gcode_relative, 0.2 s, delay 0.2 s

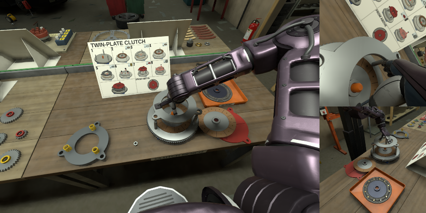R 444 -163 977, -18 -21 -96, 98 0 -19, 81, tips 22 -2 105, 15 115 88, -1 117 97, -15 109 95, -32 103 71. Base. Head -13 52. Camera 126 -20 1433, 60 -14 -79, -23 -97 0

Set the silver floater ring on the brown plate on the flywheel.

G91 G1 X-0.1 Y1.8 Z0.5
